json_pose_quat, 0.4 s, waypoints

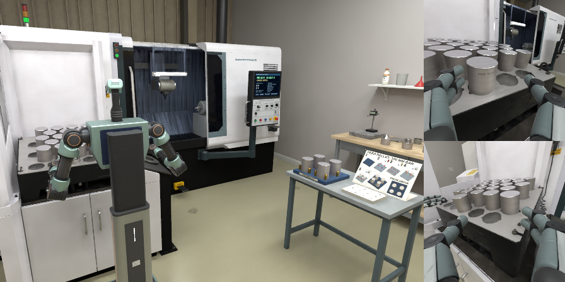R 571 -210 315, 82 57 0, 57 -82 1, 95, tips 0 -57 145, 12 55 147, -12 55 147. L 616 212 290, 87 -49 7, -49 -87 -3, 106, tips 0 62 145, 12 -61 147, -12 -61 146. Base. Camera -1609 405 926, 82 -52 -25, -53 -85 2
{"right": {"position": [0.571, -0.210, 0.315], "rotation": [0.209, -0.675, -0.214, -0.675], "gripper": 0.095, "thumb": [0.000, -0.057, 0.145], "index": [0.012, 0.055, 0.147], "middle": [-0.012, 0.055, 0.147]}, "left": {"position": [0.616, 0.212, 0.290], "rotation": [0.173, 0.657, -0.185, 0.710], "gripper": 0.106, "thumb": [0.000, 0.062, 0.145], "index": [0.012, -0.061, 0.147], "middle": [-0.012, -0.061, 0.146]}, "base": [0.000, 0.000, 0.000]}

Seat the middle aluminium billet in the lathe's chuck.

{"right": {"position": [0.572, -0.210, 0.315], "rotation": [0.210, -0.674, -0.214, -0.675], "index": [0.012, 0.056, 0.147]}, "left": {"position": [0.694, 0.201, 0.262], "rotation": [0.117, 0.634, -0.138, 0.752], "gripper": 0.108, "thumb": [0.000, 0.063, 0.145], "index": [0.012, -0.062, 0.146], "middle": [-0.012, -0.062, 0.146]}}
